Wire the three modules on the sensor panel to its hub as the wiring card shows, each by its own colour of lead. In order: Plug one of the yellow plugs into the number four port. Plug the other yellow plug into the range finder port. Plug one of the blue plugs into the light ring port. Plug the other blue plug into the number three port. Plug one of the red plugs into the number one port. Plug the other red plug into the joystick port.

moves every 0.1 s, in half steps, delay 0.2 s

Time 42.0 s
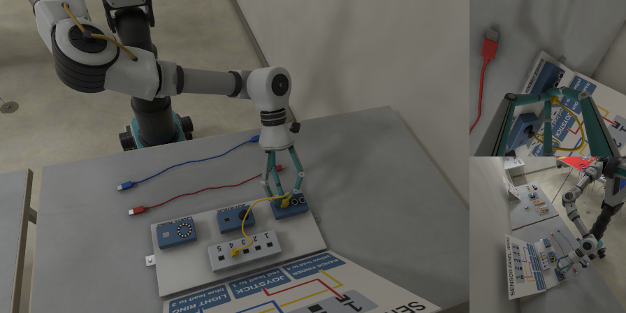C557 R544661322523575438516434426005t500503694i508499698m488507697e440585354

R501512501i474494489m520489493
R501514501
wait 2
Rt500504499i473495489m521488492
hold
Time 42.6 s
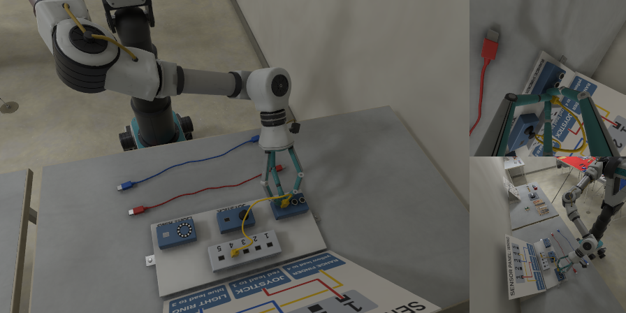C557 R544661322523575438516434426006t500505694i508499698m487508697e440586354

hold
R500504500e501494499
R501498501500500500500t500502499i480494491m516491494
R501496501t500501500i493499498m506497499
Rt500499500i500501500m500501500
Ri501501500m499502500
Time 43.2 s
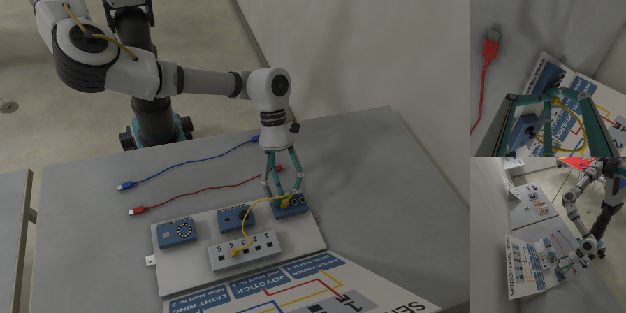C557 R544661322523575438516434426006t500505694i508499698m487507697e440585354

Rt500498500i502501500m498502500
Rt500497500i502501500
R500498503t500489502i506505500m495504500
Rt500483504i505507500m494504501
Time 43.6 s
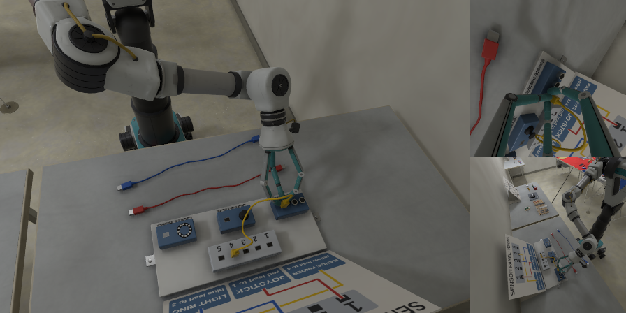C557 R544661322523575438516434426008t500503694i510500699m485508698e440585354

Rt500485504i504506500
Rt500491503i501504501m498501501
R500498503501500501500t500491503m501499501
R500488497504500510500t500489504m502498501
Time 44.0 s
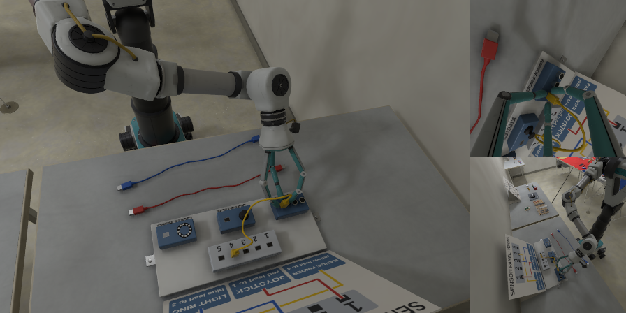C557 R544661322523575438516434427022t500490697i516507699m479512699e440584354

R499476493508498517500t500488503i500501500m503498500
R499476493t500488503m504498500
R499484496505498512500t500491502
hold
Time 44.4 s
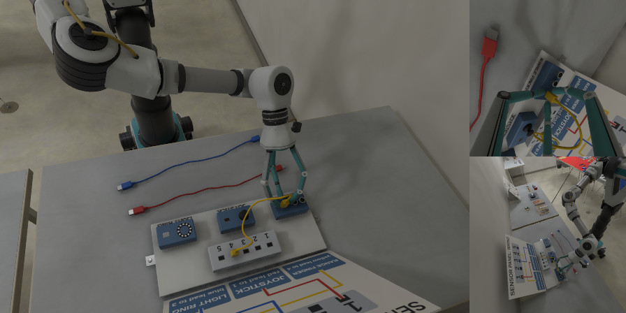C557 R544659321520577440520437425026t500481700i516509700m481511699e441582354

Rt500498501
Rt500501500
hold
Rt500503499
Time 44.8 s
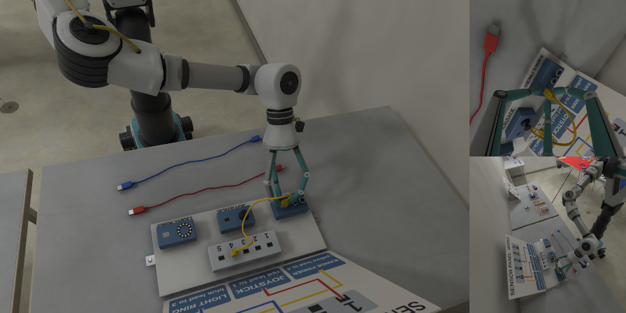C557 R544658321517579441522439424028t500477701i516509700m484510699e442581354

Rt500504499
hold
Rt500502499
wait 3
R503482494500502500500
R505470487t500502500i497499500m502499500
R505468487t500504500i495498500m504498500
